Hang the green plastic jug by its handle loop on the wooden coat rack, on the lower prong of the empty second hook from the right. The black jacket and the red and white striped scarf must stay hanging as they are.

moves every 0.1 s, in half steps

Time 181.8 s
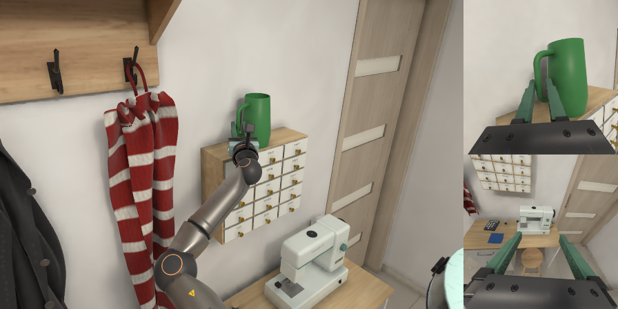C523 R663629398456542579586496550080e710632288 L506569484487479597599500514021e475613373

L538500494500482502500
L540502494498480500500
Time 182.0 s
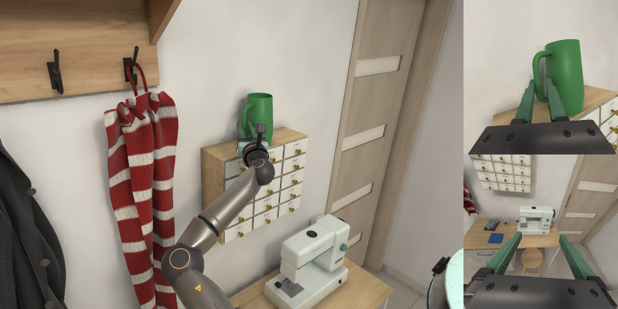C523 R663629398456542579586496550080e710632288 L511569483480479596598501520021e478612375

L536502494498478500500
L534500496500478500500
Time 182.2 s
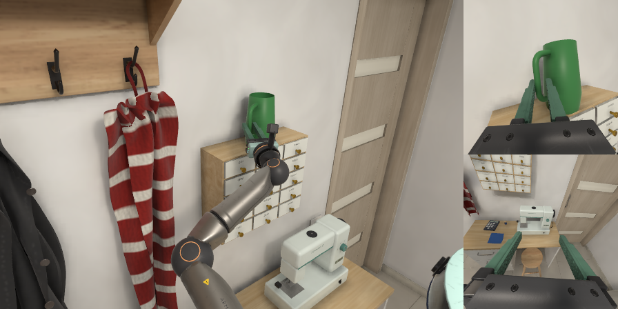C523 R663629398456542579586496550080e710632288 L515569482472479594596500529021e483610378

L532500498500478500500e549474521
L530500498500478500500e553468517
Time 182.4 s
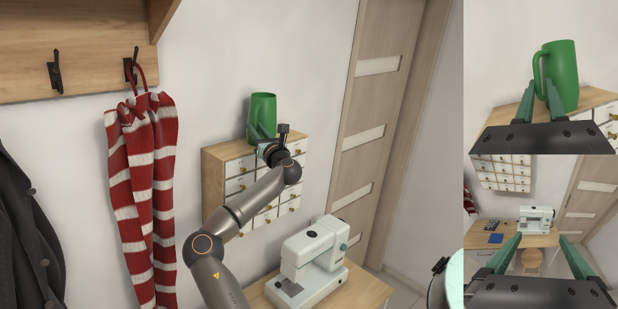C523 R663629398456542579586496550080e710632288 L518570482465479591593500536021e488607381

L532498498500478500500e557472517
L532500500500478500500e561478520
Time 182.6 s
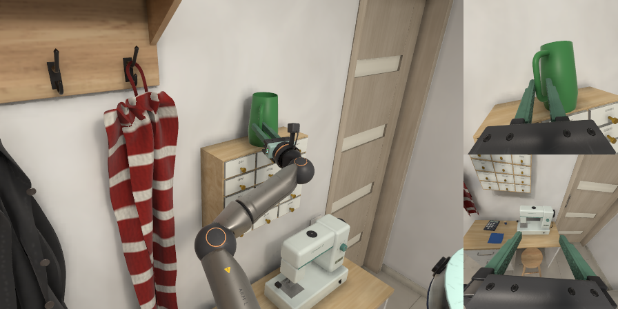C523 R663629398456542579586496550080e710632288 L522569482457479588590500544021e494604383

L532502502500478500500e565478516
L532500506500480502500e571476512
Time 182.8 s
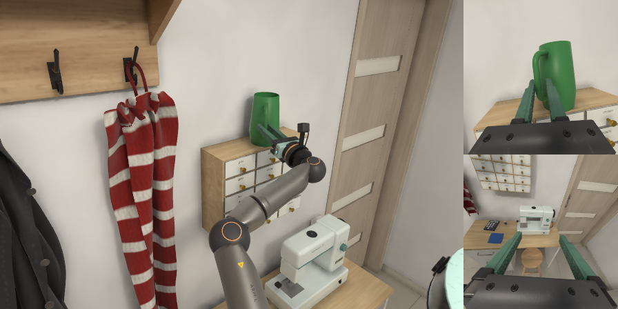C523 R663629398456543579586496550080e710632288 L525570482450479584586500551021e502602385

L539498510500484500500e576478510
L549498513500488500500e580482509
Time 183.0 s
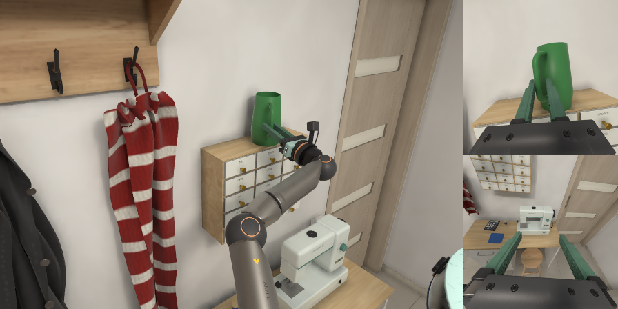C523 R663629398456542579586496550080e710632288 L530570483446479581583500556021e510599386

L553502517e578486505
L553502523e578492501
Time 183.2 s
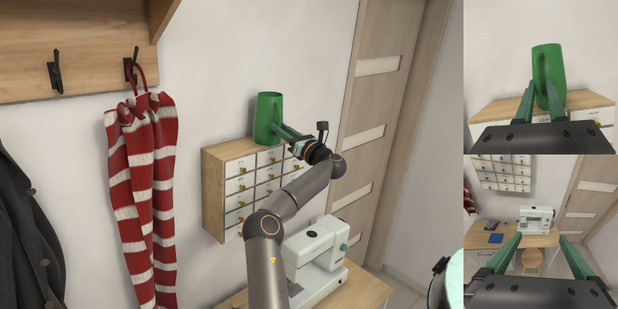C523 R663629398456543579586496550080e710632288 L536570485444479580582501557021e519597386

L552500529500504500500e576496500
L552498531500508500500e568502502
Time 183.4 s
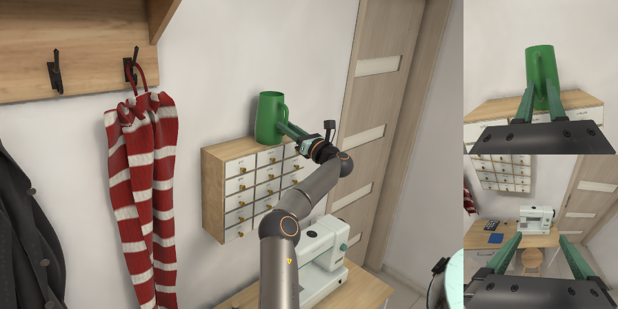C523 R663629398456542579586496550080e710632288 L542570489446479581583501556021e528597386

L544498531500514498500e540506502
L536500528500520500500e512506503
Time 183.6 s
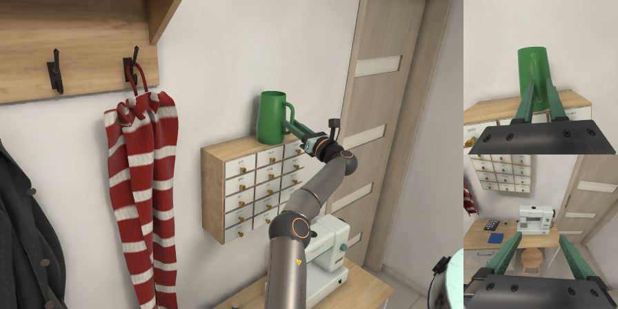C523 R663629398456542579586496550080e710632288 L547570492450479584586500551021e533598386

L529502526500522500500e494504502
L527502524500522500500e490502503
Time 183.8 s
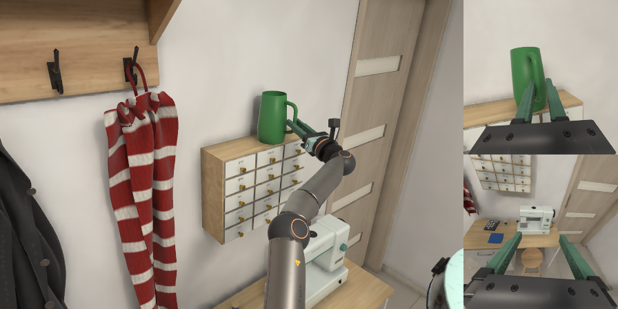C523 R663629398456542579586496550080e710632288 L550570494457479588590500544021e533598386

L525502523500522500500e488500503
L523502523500522500500e484500503
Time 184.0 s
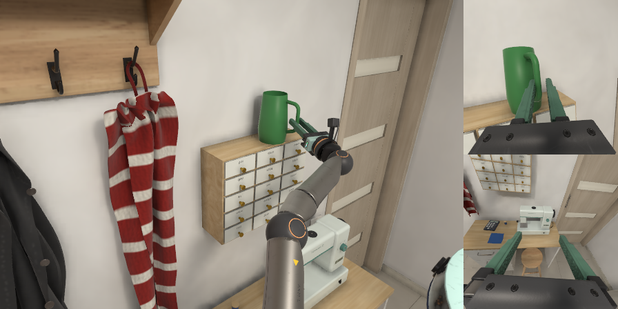C523 R663629398456542579586496550080e710632288 L553570497465479591593500536021e532599387

L515502517500526500500
L511502511500530500500
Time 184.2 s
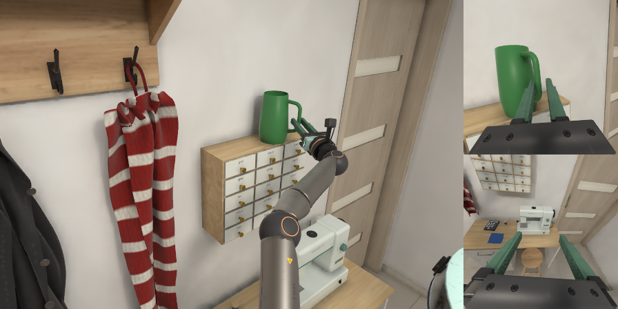C523 R663629398456542579586496550080e710632288 L554570499474479594596500526021e528598387

L504500506498532500500
L504500502498536500500
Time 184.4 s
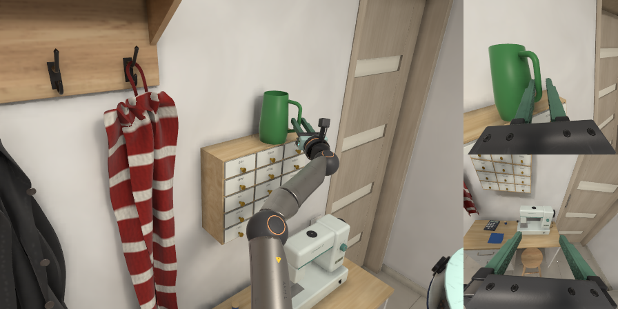C523 R663629398456542579586496550080e710632288 L555570499486480597599500514021e521597386

L504500500500538500500
L504502500500536500500
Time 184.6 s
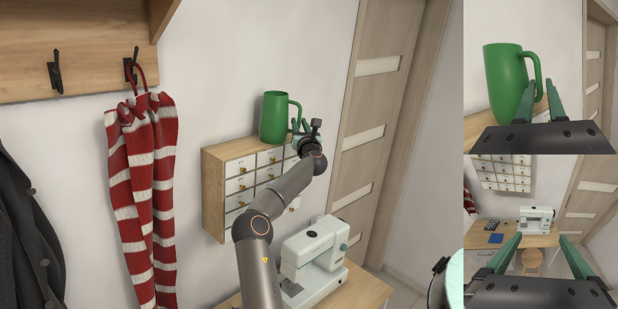C523 R663629398456542579586496550080e710632288 L555570499500480598600500500021e513597385

L504502500498536500500
L504500498498538500500
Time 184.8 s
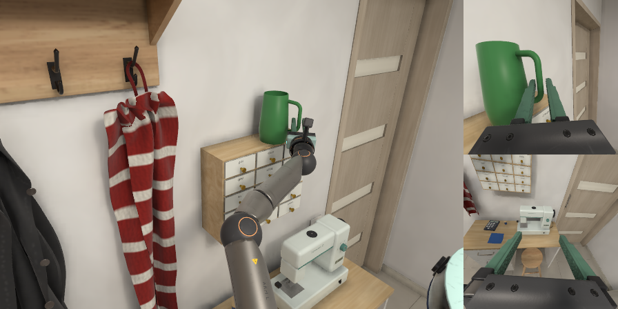C523 R663629398456542579586496550080e710632288 L556570499514480597599501486021e508598385

L502500498500536500500
L502502498500536500500
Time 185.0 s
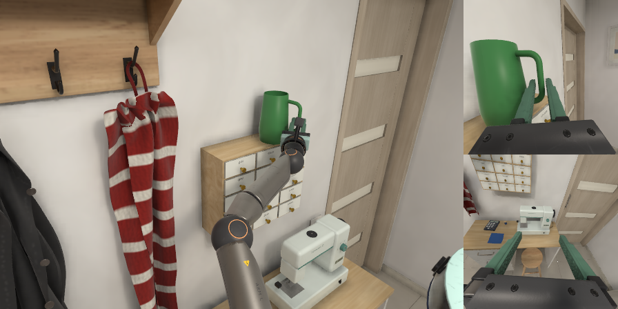C523 R663629398456542579586496550080e710632288 L556570499527480594596501473021e503600384

L504502498498536500500
L502498496500536500500
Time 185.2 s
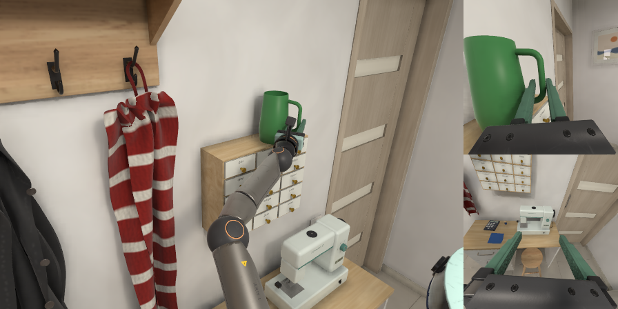C523 R663629398456542579586496550080e710632288 L556571499539481590592500460021e501599383

L502496494500534498500
L500496494500528500500
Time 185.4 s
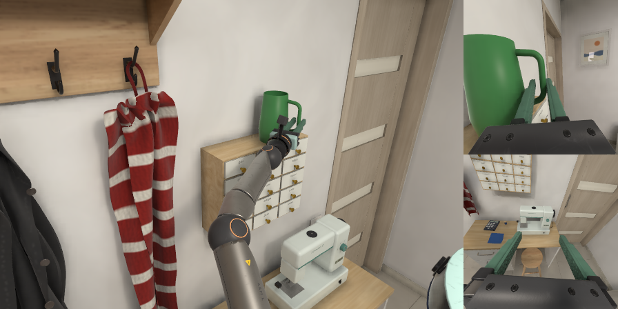C523 R663629398456542579586496550080e710632288 L556570498550481584586500449021e501598382

L502498496500520500500
L502500498498512500500
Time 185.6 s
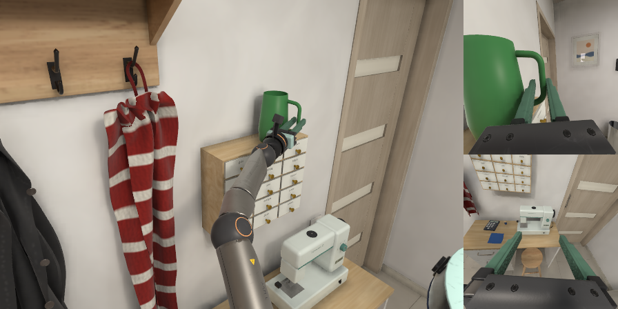C523 R663629398456542579586496550080e710632288 L557570498555481581583500444021e503597382

L502502498498506500500
L500500498
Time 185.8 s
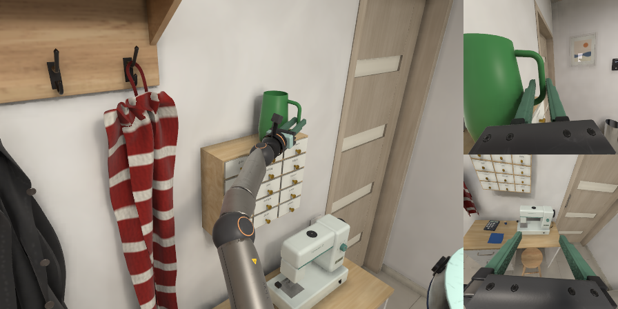C523 R663629398456542579586496550080e710632288 L557570498557481580582500442021e504596382

hold
hold
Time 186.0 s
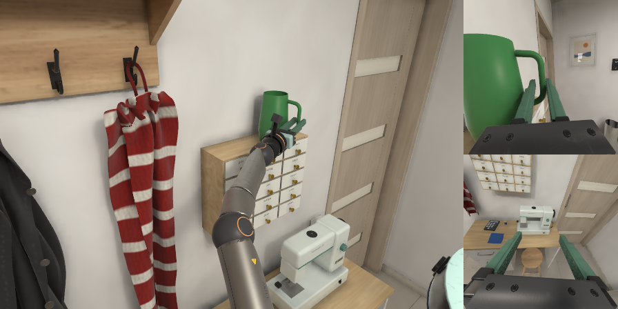C523 R663629398456542579586496550080e710632288 L557570498557481580582500442021e504596382

hold
hold
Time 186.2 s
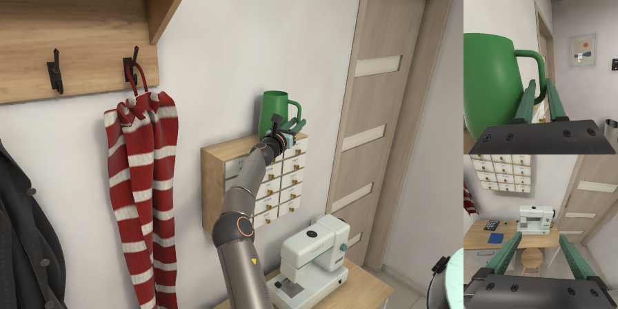C523 R663629398456542579586496550080e710632288 L557570498557481580582500442021e504596382

L500500500500500500479
hold
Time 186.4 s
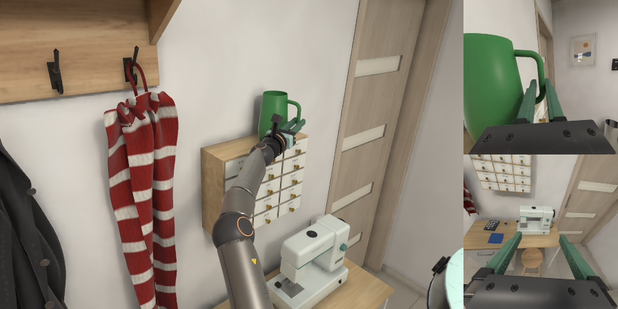C523 R663629398456542579586496550080e710632288 L557570498557481580582500442013e504596382

hold
hold
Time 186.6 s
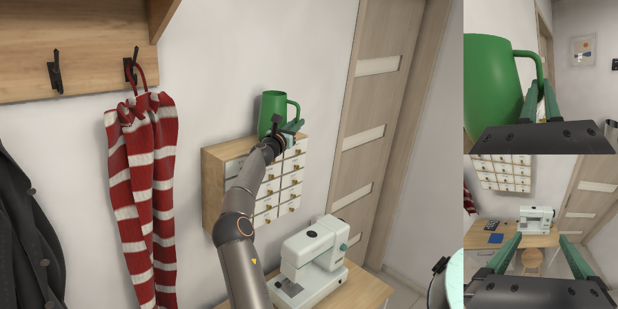C523 R663629398456542579586496550080e710632288 L557570498557481580582500442011e504596382

hold
hold
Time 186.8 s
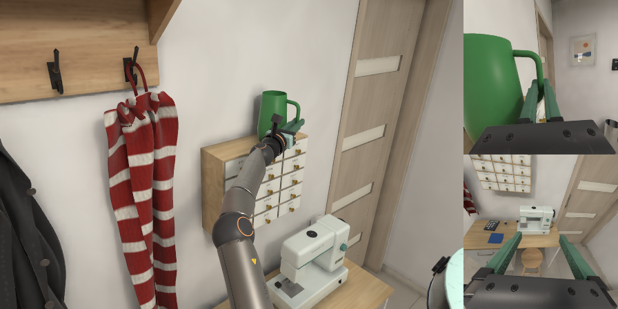C523 R663629398456542579586496550080e710632288 L557570498557481580582500442011e504596382

L504480492
L509460483500496498500
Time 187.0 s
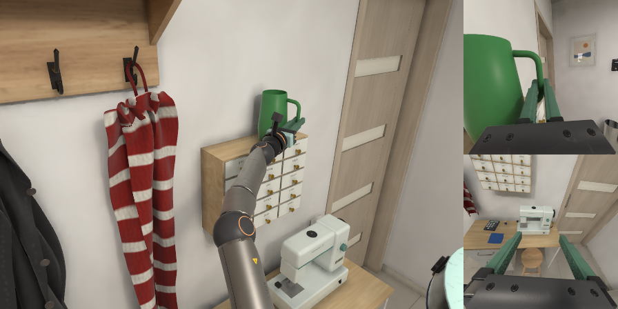C523 R663629398456543579586496550080e710632288 L557568497556481580582500443011e504595381

L504458466502486492500
L499472452503476488500
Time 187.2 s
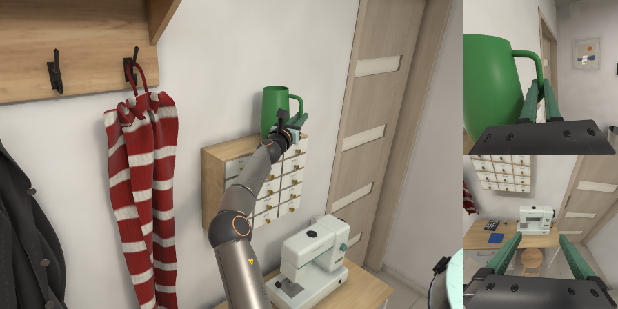C523 R663629398456542579586496550080e710632288 L558563492549478584586496449011e502593379

L489478445503470486500e430542496
L481478445503468484500e452538499
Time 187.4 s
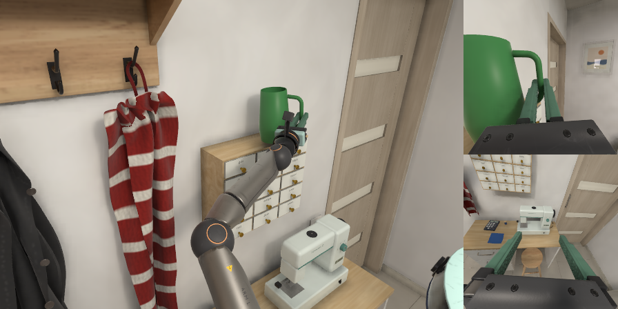C523 R663629398456543579586496550080e710632288 L555561486537476589591492460011e493598378

L481474443505468482500e472520496
L481476443505468482500e486502493
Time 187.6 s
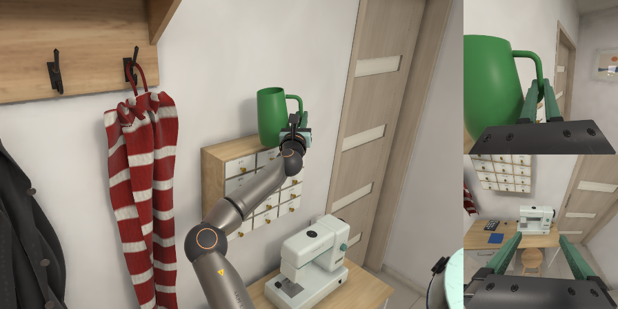C523 R663629398456542579586496550080e710632288 L553559480525472593595486471011e490600378

L471478440505468482500e493488486
L460478438505468482500e493480480
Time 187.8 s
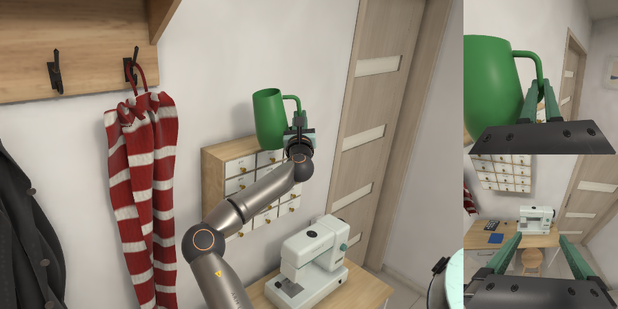C523 R663629398456542579586496550080e710632288 L549556473511469594596479482011e489599376

L444478433503468482500e486480473
L428478428503468482500e478484469
